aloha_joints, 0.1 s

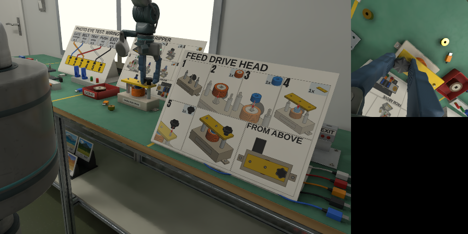R joints -3 48 99 0 33 -20, 600 30 115, 0 0 -100, -40 92 0, 34. Torso joints 306. Base. Camera -149 -643 364, 77 53 -37, 59 -81 6
[-0.052, 0.836, 1.719, 0.000, 0.584, -0.356, 0.38, 0.306, 0.000, 0.000, 0.000]

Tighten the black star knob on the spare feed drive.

[-0.050, 0.838, 1.712, -0.001, 0.590, -0.297, 0.32, 0.306, 0.000, 0.000, 0.000]
